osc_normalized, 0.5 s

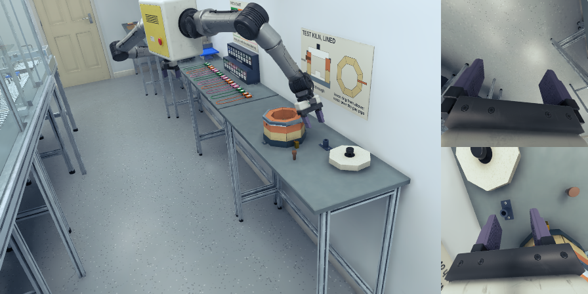R 242 -742 987, 7 -41 -91, -95 25 -18, 50. L 170 522 952, 0 0 -100, 50 -87 0, 94. Base. Camera -732 -1691 1636, 42 77 -48, 84 -53 -12

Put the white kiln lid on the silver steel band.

[0.134, -0.630, -0.169, -0.312, 0.192, 0.400, -0.06, 0.000, 0.000, 0.000, 0.000, 0.000, 0.000, -1.00, 0.000, 0.000, 0.000]
